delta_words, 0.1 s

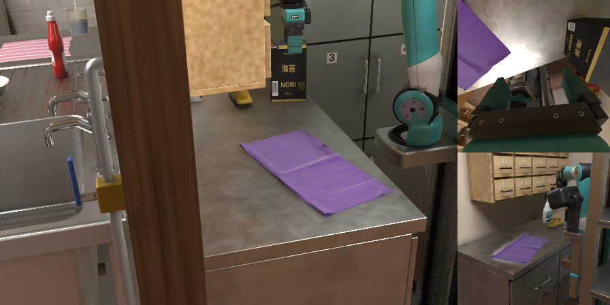R 156 468 1564, 0 100 -1, 0 1 100, 94. Camera 690, -2 46 89, 100 5 0

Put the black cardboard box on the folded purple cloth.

R left 1 up 5 away 53 cw 2
